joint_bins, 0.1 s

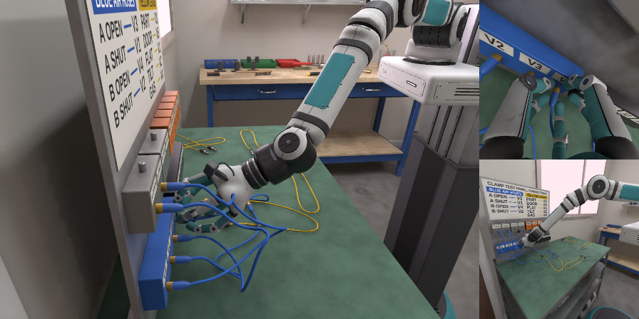R joints -45 75 60 84 -34 52, 747 482 139, 84 5 -54, -13 -95 -28, 34, tips 0 -25 147, 23 -8 147, 15 20 146, -15 21 146, -25 -8 147. Torso joints 850. Base. Camera 637 1001 520, 1 -90 -45, -100 -1 1

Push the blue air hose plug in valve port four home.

128 128 128 128 128 128 60 128 128 128 129 128 128 128 128 128 128 128 128 128 128 128 128 128 128 128
